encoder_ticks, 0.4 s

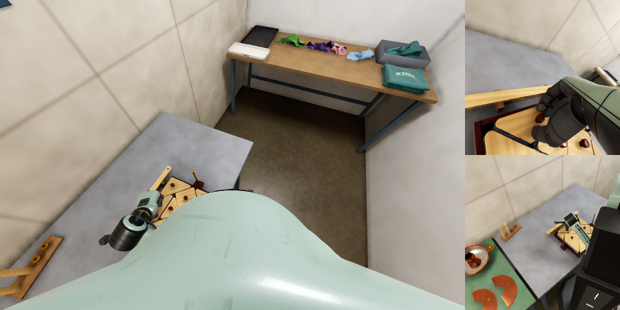R joints -76 -5 135 -34 -106 45, 266 335 888, 1 2 -100, 97 26 2, 31, tips 19 31 149, 31 82 150, 8 80 150, -13 49 80. Torso joints 618. Base. Camera 99 -1 1584, 54 -1 -84, -1 -100 0
1184,1994,3586,1667,842,2557,31,19,31,149,31,82,150,8,80,150,-13,49,80,618,0,0,2048

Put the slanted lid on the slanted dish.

1169,1991,3585,1660,838,2568,36,19,25,150,30,81,150,8,81,150,-13,49,80,618,0,0,2048
